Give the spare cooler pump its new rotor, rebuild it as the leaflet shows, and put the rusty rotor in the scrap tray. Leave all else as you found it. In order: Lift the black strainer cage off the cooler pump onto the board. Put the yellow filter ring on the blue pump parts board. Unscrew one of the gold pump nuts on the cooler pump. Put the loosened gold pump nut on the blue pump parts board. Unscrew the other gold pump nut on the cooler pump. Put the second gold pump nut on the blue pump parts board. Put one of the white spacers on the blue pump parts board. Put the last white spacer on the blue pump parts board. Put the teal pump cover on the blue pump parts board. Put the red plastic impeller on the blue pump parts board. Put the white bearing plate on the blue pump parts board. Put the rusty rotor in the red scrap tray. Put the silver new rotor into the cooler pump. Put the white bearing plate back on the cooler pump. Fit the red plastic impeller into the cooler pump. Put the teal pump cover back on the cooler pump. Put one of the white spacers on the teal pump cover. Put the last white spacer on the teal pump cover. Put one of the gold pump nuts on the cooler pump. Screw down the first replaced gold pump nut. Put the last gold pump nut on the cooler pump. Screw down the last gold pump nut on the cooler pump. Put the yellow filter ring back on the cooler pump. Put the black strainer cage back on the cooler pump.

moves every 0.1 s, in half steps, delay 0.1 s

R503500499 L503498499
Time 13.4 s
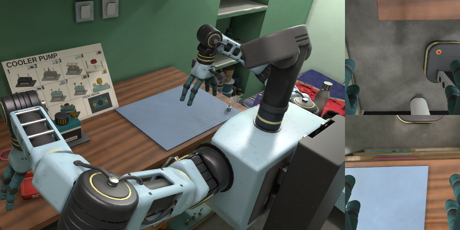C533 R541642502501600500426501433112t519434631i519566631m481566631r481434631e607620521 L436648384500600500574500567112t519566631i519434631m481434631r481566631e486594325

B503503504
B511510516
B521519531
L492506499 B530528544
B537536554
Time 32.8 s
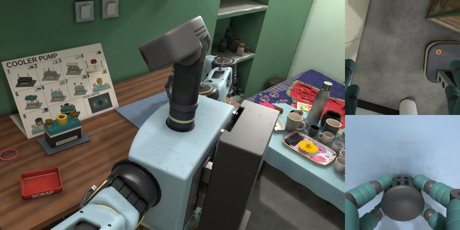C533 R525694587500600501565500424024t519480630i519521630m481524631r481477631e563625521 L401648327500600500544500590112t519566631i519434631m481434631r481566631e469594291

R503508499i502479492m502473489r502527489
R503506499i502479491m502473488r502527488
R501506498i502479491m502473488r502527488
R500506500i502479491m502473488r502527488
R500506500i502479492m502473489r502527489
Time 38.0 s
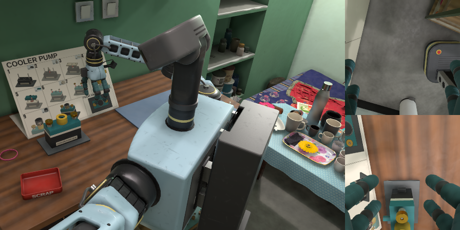C533 R441661516500600500565500424056t519464631i519536631m481536631r481463631e518623522 L401648327500600500544500590112t519566631i519434631m481434631r481566631e470593291

R413482423
R413486423
R417500428
R432526440
R453546458
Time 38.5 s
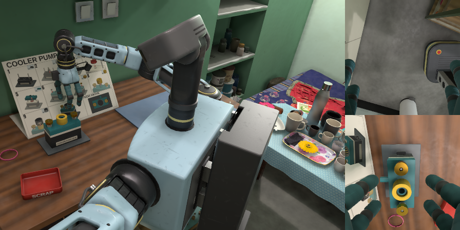C533 R422659499500600500565500424056t519464631i519536631m481536631r481463631e497621511 L401648327500600500544500590112t519566631i519434631m481434631r481566631e470593291

R476554479
R492546493
R500528500
hold
hold
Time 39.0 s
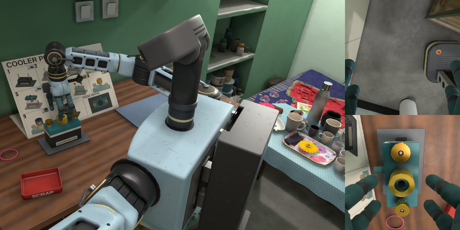C533 R417668495500600500565500424056t519464631i519536631m481536631r481463631e491624506 L401648327500600500544500590112t519566631i519434631m481434631r481566631e470593291

hold
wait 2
R503500503
R505500504
hold
hold
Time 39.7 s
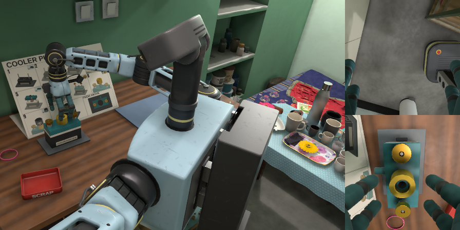C533 R417668495500600500565501424056t519464631i519536631m481536631r481463631e492624507 L401648327500600500544500590112t519566631i519434631m481434631r481566631e470593291

hold
R502508501
R502516501
R503530499
R503538499
R503538499
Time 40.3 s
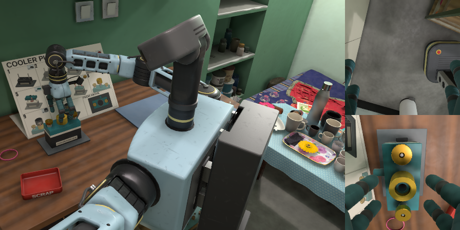C533 R417671495500600500565501424056t519464631i519536631m481536631r481463631e492626507 L401648327500600500544500590112t519566631i519434631m481434631r481566631e470593291

R503528499
R503516499
hold
hold
hold
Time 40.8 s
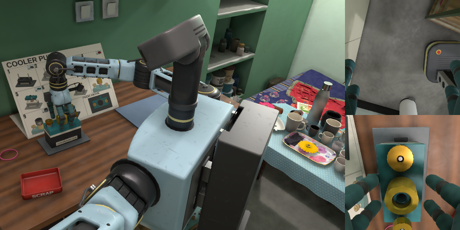C533 R417677495500600500565500424056t519464631i519536631m481536631r481463631e492628507 L401648327500600500544500590112t519566631i519434631m481434631r481566631e470593291

Rt500505500i500495500m500495500r500505500
hold
Rt500505500m500495500r500505500
Rt500505500i500495500m500495500r500505500
Rt500505500i500495500m500495500r500505500
Rm500495500r500505500
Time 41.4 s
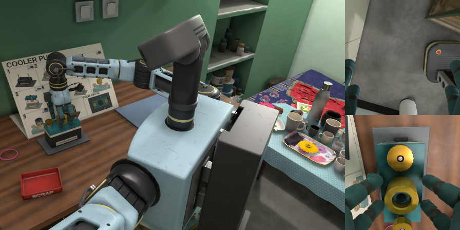C533 R417677495500600500565500424046t519469631i519531631m481531631r481468631e492628507 L401648327500600500544500590112t519566631i519434631m481434631r481566631e470593291

Rt500504500i500495500m500495500r500505500
Rt500504500i500496500m500495500r500505500
Rt500504500i500496500m500495500r500505500
Rt500504500i500496500m500495500r500505500
Rt500504500i500496500m500495500r500505500
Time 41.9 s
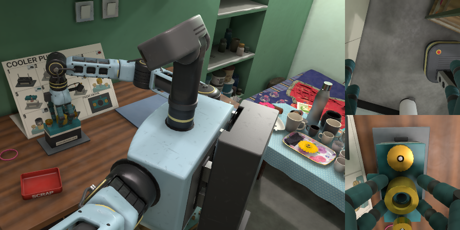C533 R417677495500600500565500424033t519476631i519525631m481524631r481475631e492628507 L401648327500600500544500590112t519566631i519434631m481434631r481566631e470593291

Rt500504500i500496500m500495500r500505500
Rt500504500i500496500m500495500r500505500
Rt500504500i500496500m500495500r500505500
Rt500504500i500496500m500495500r500505500
Rt500499500i500496500m500501500r500501500
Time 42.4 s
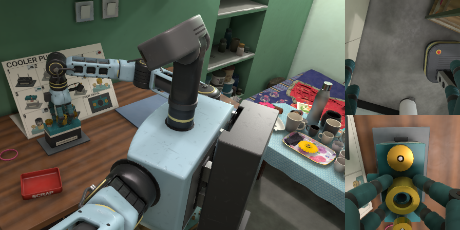C533 R417677495500600500565500424022t519481631i519520631m481518631r481482631e492628507 L401648327500600500544500590112t519566631i519434631m481434631r481566631e470593291

Rt500501500i500498500m500497499r500503499
Rt500504499i500493498m500491497r500508497
Rt500509497i500489496m500486495r500513495
Ri500488495r500513495
hold
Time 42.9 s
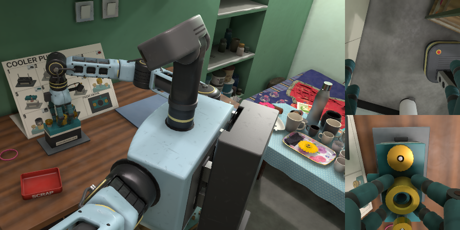C533 R417677495500600500565500424019t519483631i519518631m481516631r481483631e492628507 L401648327500600500544500590112t519566631i519434631m481434631r481566631e470593291

Ri500489496
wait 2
R504498501
R504494501
R504490501
R502488501
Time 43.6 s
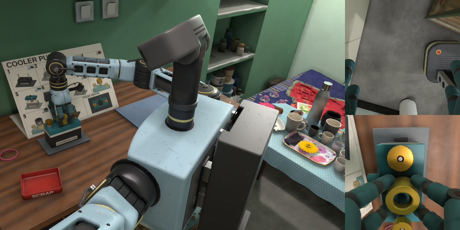C533 R417676495500600500565501424018t519484630i519517630m481516631r481484631e492628507 L401648327500600500544500590112t519566631i519434631m481434631r481566631e470593291

R502488501
R502488501
R504490501
hold
hold
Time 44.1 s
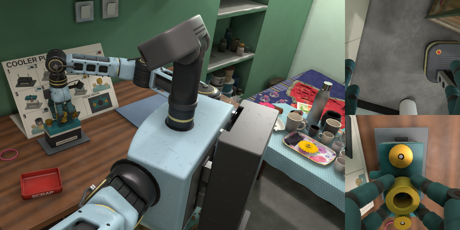C533 R417674495499600500565501424018t519484630i519517630m481516631r481484631e492627507 L401648327500600500544500590112t519566631i519434631m481434631r481566631e470593291

hold
R502482501
R504462501
R513442511
R526436522
R552456546
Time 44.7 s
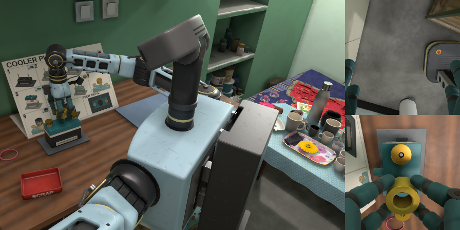C533 R417668495499600500565501424018t519484630i519517630m481516631r481484631e492625507 L401648327500600500544500590112t519566631i519434631m481434631r481566631e470593291

R573480568
R588502582
R593512586
R595514586
R595512586
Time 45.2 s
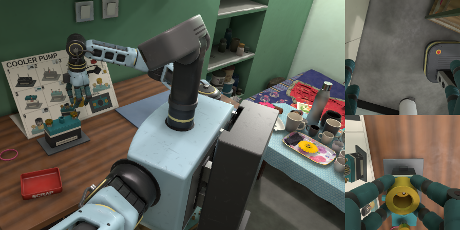C533 R432664509499600500565501424018t519484630i519517630m481516631r481484631e507624518 L401648327500600500544500590112t519566631i519434631m481434631r481566631e470593291

R595512586
R593512586
R593512584
R591512583
R592510581
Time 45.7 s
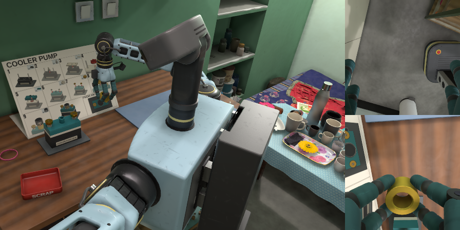C533 R453667528499600500565501424017t519484630i519517630m481516631r481484631e528625525 L401648327500600500544500590112t519566631i519434631m481434631r481566631e470593291

R593510584
R591510583
R591510585
R589510584
R589510584
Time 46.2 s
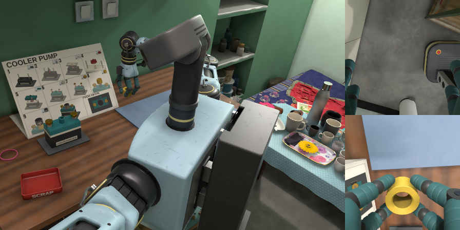C533 R473669547499600500565500424017t519484630i519517630m481516631r481484631e546625525 L401648327500600500544500590112t519566631i519434631m481434631r481566631e469593291

R590512583
R591512583
R590518583
R586530579
R577552570
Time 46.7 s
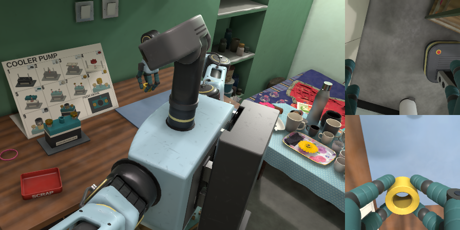C533 R493672566499600500565500424017t519484630i519517630m481515631r481484631e556624523 L401648327500600500544500590112t519566631i519434631m481434631r481566631e469593291

R565574557
R542590538
R524592521
R510580508
R502560501
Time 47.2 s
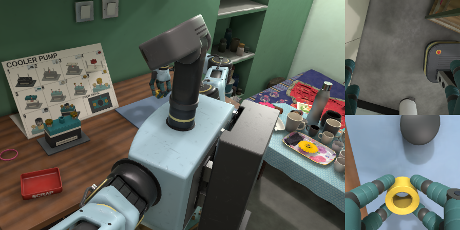C533 R506688577500600499565500424017t519484630i519517630m481515631r481484631e558625523 L401648327500600500544500590112t519566631i519434631m481434631r481566631e469593291

R499536497
hold
hold
hold
hold
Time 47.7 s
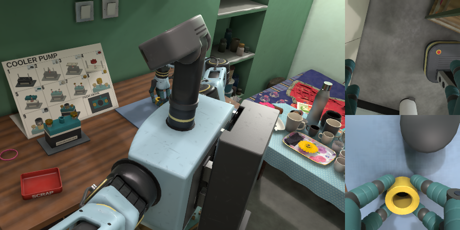C533 R506697578500600500565500424017t519484630i519517630m481515631r481484631e557627523 L401648327500600500544500590112t519566631i519434631m481434631r481566631e469593291

hold
hold
R499498496
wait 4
R501500498
hold
R503502499
R503504499
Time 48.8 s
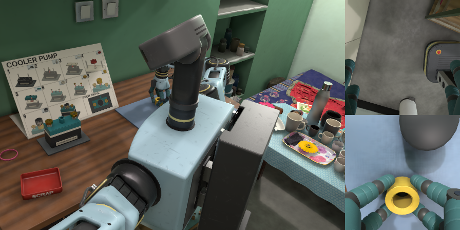C533 R506697577500600500565500424017t519484630i519517630m481515631r481484631e557627523 L401648327500600500544500590112t519566631i519434631m481434631r481566631e469593291

R503504499t499506498i501489496m501489496r501512496
R501504498
R501504498
R501504498
R501498498
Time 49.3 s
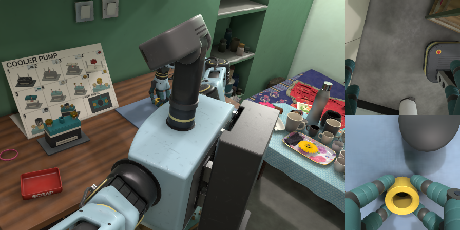C533 R506698577499600500565501424017t519484630i519517630m481515631r481484631e557627523 L401648327500600500544500590112t519566631i519434631m481434631r481566631e469593291

hold
Ri501489496m501489496r501511496
Ri501489496m501488496r501511496
Ri501489496m501489496r501511496
Ri501489496m501489496r501511496
Rt500503499i501494498m501494498r501506498
Rt499500500i500500499m500500499r500501500
Rt500498500i500502500m500502500r500498500
Rt500496500i500504500m500504500r500496500
Rt500489500i500511500m500512500r500488500
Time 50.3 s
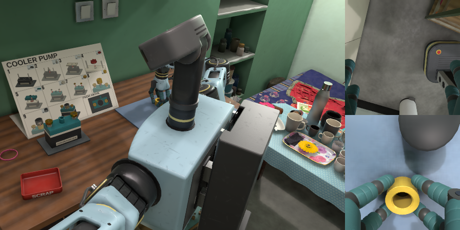C533 R506697577500600500565500424020t519483630i519519630m481517631r481483631e557627523 L401648327500600500544500590112t519566631i519434631m481434631r481566631e469593291

Rt500483500i500517500m500519500r500482500
Rt500488500i500512500m500514500r500486500
Rm500507500r500493500
Rt500499501i500501501
hold
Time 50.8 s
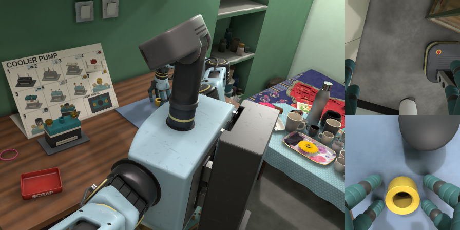C533 R506697577500600500565500424051t519467631i519533631m481533631r481467631e557627523 L401648327500600500544500590112t519566631i519434631m481434631r481566631e469593291

R503490499
R503474499
R499448497
R496424494
R480416478
R458420456
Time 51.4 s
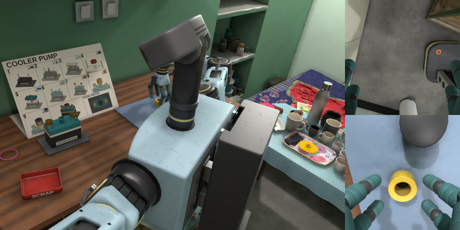C533 R505690577499600500565501424050t519467631i519533631m481533631r481467631e559625523 L401648327500600500544500590112t519566631i519434631m481434631r481566631e469593291

R438436436
R424454422
R417466416
R412470414
R412472414
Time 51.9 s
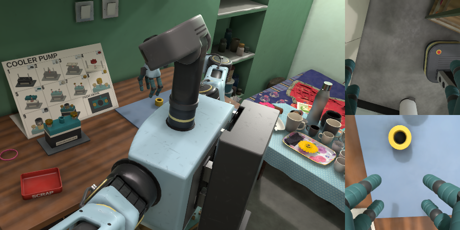C533 R492676564500600501565501424050t519467631i519533631m481533631r481467631e557624523 L401648327500600500544500590112t519566631i519434631m481434631r481566631e469593291

R412474414
R412474412
R412472412
R414472412e427502504
R414470412e423498501
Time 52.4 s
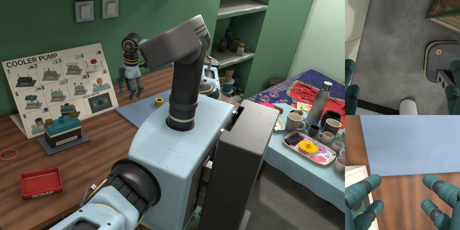C533 R471670545500600501565501424050t519467631i519533631m481533631r481467631e544627525 L401648327500600500544500590112t519566631i519434631m481434631r481566631e469593291

R416472415
R416472415
R416472415
R416474415
R414478412
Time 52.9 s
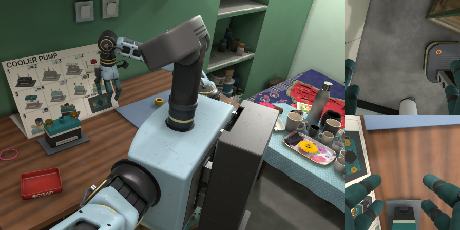C533 R452664526500600501565500424050t519467631i519533631m481533631r481467631e526626524 L401648327500600500544500590112t519566631i519434631m481434631r481566631e470593291

R414486412
R417498418
R423510424
R435518437
R453520454
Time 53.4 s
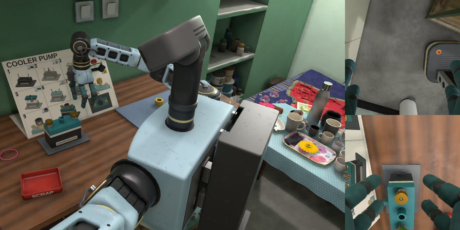C533 R432662508500600500565500424050t519467631i519533631m481533631r481467631e505626517 L401648327500600500544500590112t519566631i519434631m481434631r481566631e470593291

R470516470
R488510485
hold
hold
hold
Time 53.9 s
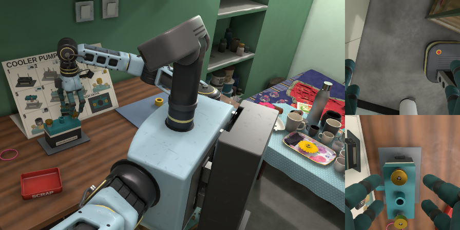C533 R425665501500600500565500424050t519467631i519533631m481533631r481467631e499627512 L401648327500600500544500590112t519566631i519434631m481434631r481566631e470593291

hold
hold
hold
R503500503
hold
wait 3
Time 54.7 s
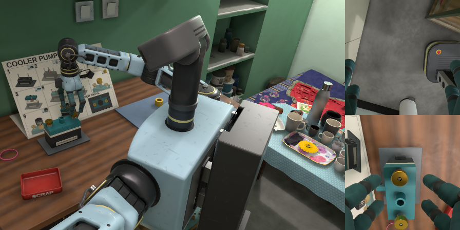C533 R425666501500600500565500424050t519467631i519533631m481533631r481467631e499627513 L401648327500600500544500590112t519566631i519434631m481434631r481566631e470593291

Rt499495501i500505501m500505501r500495501
Rt499485502i500516502m500516502r500484502
Rt500474501i500526501m500526501r500474501
Rt500474499i500528499m500528499r500472499
Rt500481498i500521498m500521498
Rt500491498r500489498
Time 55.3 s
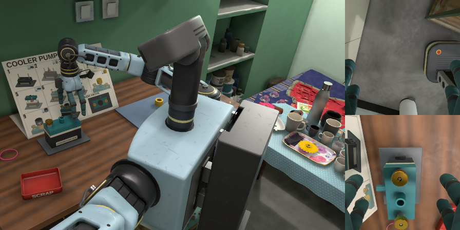C533 R425666501500600500565500424103t519440633i519558633m481558633r481442633e499627513 L401648327500600500544500590112t519566631i519434631m481434631r481566631e470593291

Rm500505499r500495499
hold
Rt500506500i500494500m500494500r500506500
R502504501t500512500i500488500m500488500r500512500
R502508501m500488500
R500514500t500510499i500490499m500489499r500510499
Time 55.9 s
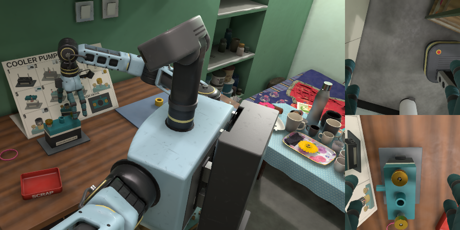C533 R425666501500600500565501424105t519440632i519561632m481561631r481440632e499627513 L401648327500600500544500590112t519566631i519434631m481434631r481566631e470593291

R500516500t500510499i500490499m500489499r500511499
R501516498t500511500i500490500m500489500r500511500
R501512498t500512500i500489500m500488500r500512500
R503508499t500512500i500488500m500487500r500513500
Rt500512500i500489500m500488500r500512500
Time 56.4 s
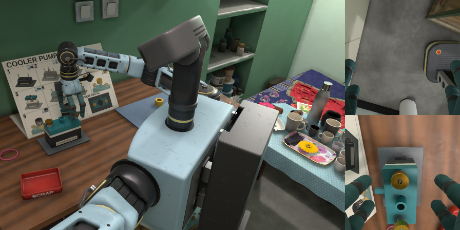C533 R425669501500600500565500424073t519457631i519546631m481544631r481456631e499628512 L401648327500600500544500590112t519566631i519434631m481434631r481566631e470593291

Rt500512500i500489500m500488500r500512500
Rt500505500i500488500m500494500r500506500
Rt500505500i500495500m500495500r500505500
Ri500495500m500496500r500504500
Rt500503499i500496499m500496499r500505499
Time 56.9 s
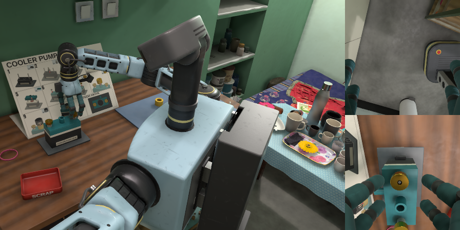C533 R425670501500600500565501424045t519470631i519531632m481531631r481469631e499628513 L401648327500600500544500590112t519566631i519434631m481434631r481566631e470593291

R500498500t500501500i500497500m500497500r500503500
R491498490t500504499i500494499m500495499r500505499
R478496479t500500501i500499500m500499500r500500501
R460494464t500499500
R446492453r500499500
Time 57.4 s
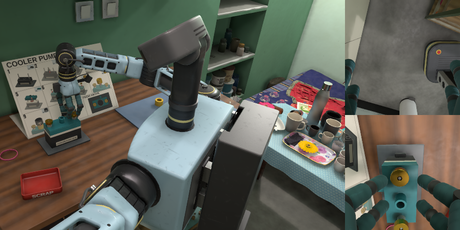C533 R423669499500600500565500424035t519475631i519526631m481526630r481474631e497628511 L401648327500600500544500590112t519566631i519434631m481434631r481566631e470593291

R436492446t500499500
R435494445
R438506446
R446520453
R465532468
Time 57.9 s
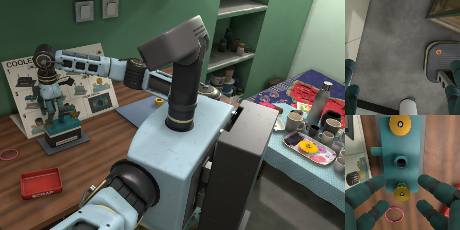C533 R409669488500600500565500424038t519473631i519526631m481526631r481473631e484625498 L401648327500600500544500590112t519566631i519434631m481434631r481566631e470593291

R482538485
R497528497
hold
hold
R504500501
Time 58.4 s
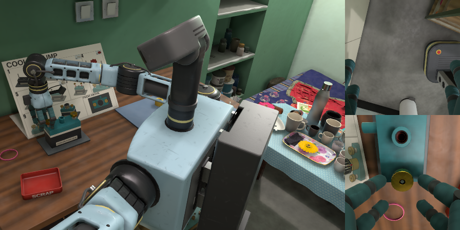C533 R404675484500600500565500424038t519473631i519526631m481526631r481473631e480627491 L401648327500600500544500590112t519566631i519434631m481434631r481566631e470593291

hold
Rt500505500i500495500m500496500r500504500
hold
Rt500505500i500495500r500504500
Rt500505500i500495500m500496500r500504500
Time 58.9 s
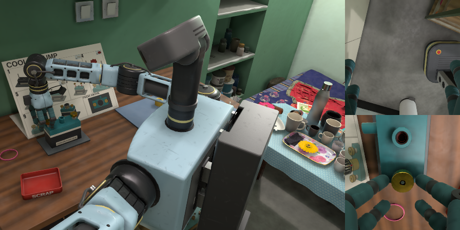C533 R404675484500600500565500424030t519477631i519523631m481524631r481476631e480627492 L401648327500600500544500590112t519566631i519434631m481434631r481566631e470593291

Rt500505500i500495500m500496500r500504500
Rt500505500i500495500r500504500
Rt500500499i500500499m500496501r500504501
Rt500499500i500501500m500496501r500504501
Rr500504501
